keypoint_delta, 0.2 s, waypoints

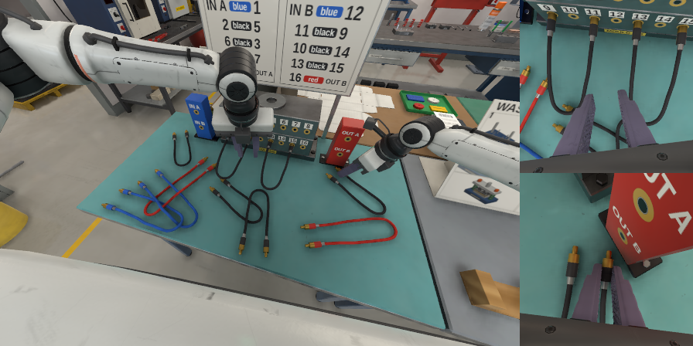R 301 487 385, -22 93 30, 81 0 59, 15. L -35 370 369, 0 96 29, 100 0 -2, 34. Base. Head 10 52. Camera 1354, 0 79 62, 100 0 0

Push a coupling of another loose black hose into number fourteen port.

R492484490513500509490500491 L500500500 B500500500 E500500
